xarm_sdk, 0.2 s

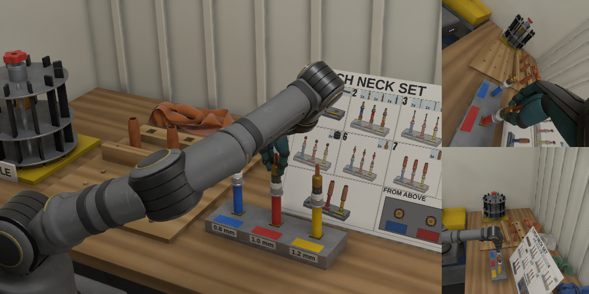R 451 -246 153, 0 -1 -100, 44 90 -1, 11, tips 12 28 105, 18 52 105, 3 51 106. Base. Camera -610 -789 792, 76 47 -45, 51 -86 -5
arm.set_servo_cartesian([451.1, -246.4, 153.0, -179.5, 0.0, 154.2])
arm.set_gripper_position(114)
arm.move_thumb(12.2, 27.7, 104.6)
arm.move_index(18.0, 51.6, 104.9)
arm.move_middle(3.1, 50.6, 105.6)
base.move(0.0, 0.0, 0.0)

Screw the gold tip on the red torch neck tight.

arm.set_servo_cartesian([451.4, -244.3, 153.3, -179.8, -0.1, 115.9])
arm.set_gripper_position(0)
arm.move_thumb(13.7, 38.2, 100.6)
arm.move_index(17.3, 46.0, 103.1)
arm.move_middle(3.3, 47.1, 104.1)
base.move(0.2, 0.2, 0.0)
